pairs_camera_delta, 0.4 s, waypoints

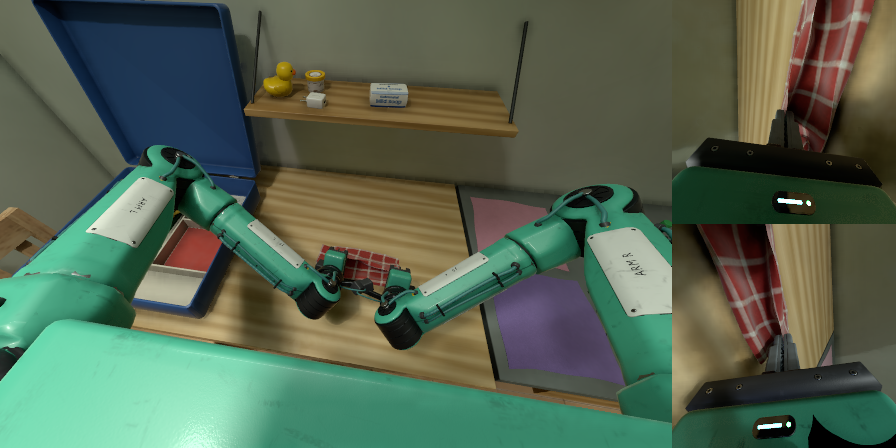R 156 131 674, 18 -29 94, 16 -93 -32, 2. L 21 93 702, 28 -27 92, -15 94 32, 2. Base. Head 9 52. Camera 648, 0 -62 -79

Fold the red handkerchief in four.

R: position x=+0 y=-7 z=-12 rotation rx=-8.2 ry=-2.0 rz=+0.9 grip=-2 | L: position x=+1 y=-5 z=-13 rotation rx=-8.2 ry=-2.0 rz=+1.0 grip=-2 | head pan=-0.2 tilt=+0.0
